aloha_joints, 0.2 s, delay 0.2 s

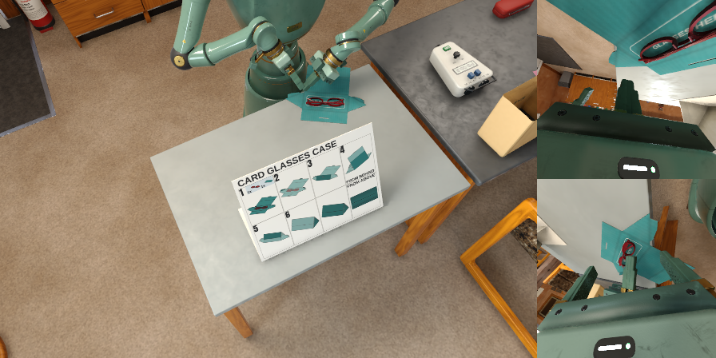R joints 10 35 -48 143 44 -102 4, 314 -89 106, 42 34 -84, -90 8 -42, 110. L joints 32 25 -61 109 78 -69 -17, 330 -52 64, -6 -72 -69, 100 -8 0, 0. Torso joints 324. Base. Camera 1178 -553 1201, -45 17 -88, 45 89 -6
[0.561, 0.435, -1.072, 1.906, 1.364, -1.212, -0.297, 0.00, 0.171, 0.603, -0.839, 2.490, 0.775, -1.777, 0.074, 1.00, 0.324, 0.000, 0.000, 0.000]

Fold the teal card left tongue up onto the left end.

[0.552, 0.423, -1.075, 1.889, 1.346, -1.199, -0.302, 0.00, 0.167, 0.607, -0.844, 2.475, 0.756, -1.747, 0.060, 1.00, 0.324, 0.000, 0.000, 0.000]
